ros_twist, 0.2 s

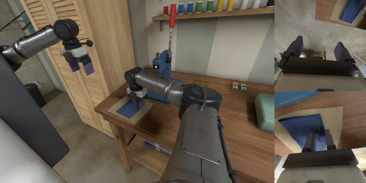R 527 105 824, 0 -1 -100, -6 -100 1, 30. L 406 315 1052, 0 0 -100, 0 -100 0, 94. Camera 90 -219 1272, 67 49 -56, 53 -84 -11

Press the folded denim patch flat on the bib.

right_twist: {linear: {x: 0.000, y: 0.000, z: -0.025}, angular: {x: 0.00, y: 0.00, z: 0.00}}
right_gripper: {position: 0.030}
left_twist: {linear: {x: 0.000, y: 0.000, z: 0.000}, angular: {x: 0.00, y: 0.00, z: 0.00}}
left_gripper: {position: 0.094}
